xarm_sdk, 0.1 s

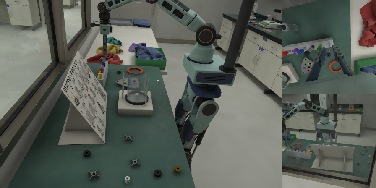R 613 -276 160, 0 0 -100, 10 -99 0, 30. Base. Camera 443 1136 642, -7 -86 -50, -100 3 8
arm.set_servo_cartesian([613.3, -276.2, 160.3, -179.9, 0.1, 5.8])
arm.set_gripper_position(183)
base.move(0.0, 0.0, 0.0)

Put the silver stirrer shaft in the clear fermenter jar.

arm.set_servo_cartesian([612.4, -276.8, 156.3, -180.0, -0.1, 5.8])
